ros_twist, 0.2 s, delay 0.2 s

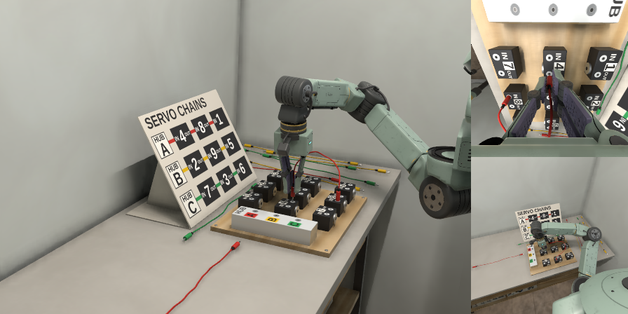R 592 132 99, -2 -12 -99, 100 0 -2, 9. Base. Camera 175 1448 604, 38 -87 -30, -91 -41 3

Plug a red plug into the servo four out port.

twist: {linear: {x: -0.001, y: 0.001, z: -0.019}, angular: {x: 0.00, y: 0.00, z: 0.00}}
gripper: {position: 0.005}
cmd_vel: {linear: {x: 0.000, y: 0.000}, angular: {z: 0.00}}
